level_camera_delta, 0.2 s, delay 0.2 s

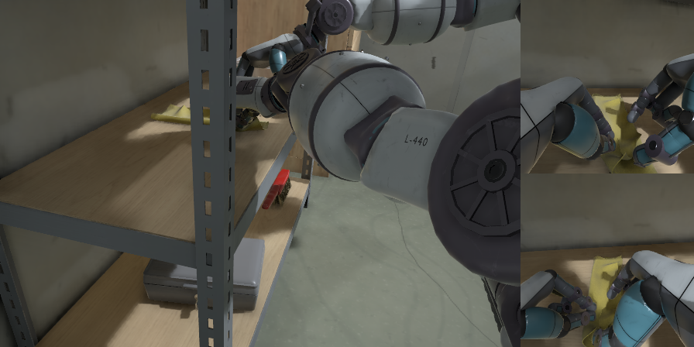R -8 251 841, -25 81 -52, -88 4 48, 37, tips 21 19 153, 21 97 155, 9 55 93. L -41 283 803, -9 76 64, 96 24 -14, 0, tips 21 -49 154, 25 -64 155, 9 -55 81. Camera 757, 2 45 89, 100 -4 0

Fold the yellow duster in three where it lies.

R506501495497499499501t500500500i500500500m500500500 L500502500500500500501t501492498i501509497m500500500
